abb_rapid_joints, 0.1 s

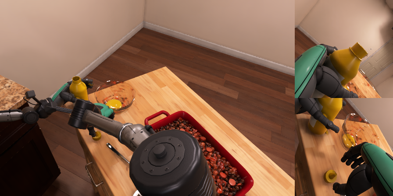R joints 105 18 -123 97 -123 48 -96, 512 19 63, 0 0 -100, 97 26 0, 51, tips 15 13 124, 21 79 126, 4 79 125, -12 77 122, -28 81 109. L joints 41 45 -68 81 87 27 55, 618 135 87, 51 -86 -3, -85 -50 -13, 86, tips 15 5 124, 21 -98 125, 4 -95 125, -13 -94 122, -31 -103 103. Torso joints 355. Camera 171 -288 675, 65 25 -71, 44 -89 9
T_ROB_R: MoveAbsJ [105.0,18.5,-122.6,97.3,-123.0,47.6,-96.0], vmax, fine, tool0;
T_ROB_R: g_MoveTo 51.2;
T_ROB_R: Set_thumb [14.9,12.9,124.2];
T_ROB_R: Set_index [20.6,79.2,125.5];
T_ROB_R: Set_middle [4.0,78.9,125.0];
T_ROB_R: Set_ring [-12.5,77.3,122.0];
T_ROB_R: Set_little [-28.0,81.4,109.4];
T_ROB_L: MoveAbsJ [41.2,44.6,-68.5,81.1,87.0,27.1,55.4], vmax, fine, tool0;
T_ROB_L: g_MoveTo 86.0;
T_ROB_L: Set_thumb [14.6,4.8,124.2];
T_ROB_L: Set_index [21.2,-97.7,125.3];
T_ROB_L: Set_middle [3.9,-94.7,124.9];
T_ROB_L: Set_ring [-12.9,-94.2,121.9];
T_ROB_L: Set_little [-30.5,-103.4,103.0];
Set_torso [354.5];

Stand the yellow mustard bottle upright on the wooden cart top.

T_ROB_R: MoveAbsJ [110.2,22.5,-121.0,101.1,-117.2,49.3,-100.8], vmax, fine, tool0;
T_ROB_R: g_MoveTo 50.5;
T_ROB_R: Set_thumb [15.1,13.3,124.1];
T_ROB_R: Set_index [20.4,79.3,125.8];
T_ROB_R: Set_middle [4.1,79.1,125.2];
T_ROB_R: Set_ring [-12.5,80.2,122.0];
T_ROB_R: Set_little [-27.9,81.6,109.4];
T_ROB_L: MoveAbsJ [40.6,46.8,-68.3,82.9,86.7,27.3,56.3], vmax, fine, tool0;
T_ROB_L: g_MoveTo 94.6;
T_ROB_L: Set_thumb [15.1,9.2,123.9];
T_ROB_L: Set_index [21.1,-100.7,125.8];
T_ROB_L: Set_middle [3.6,-102.1,125.2];
T_ROB_L: Set_ring [-13.0,-101.6,121.8];
T_ROB_L: Set_little [-29.1,-104.2,102.9];
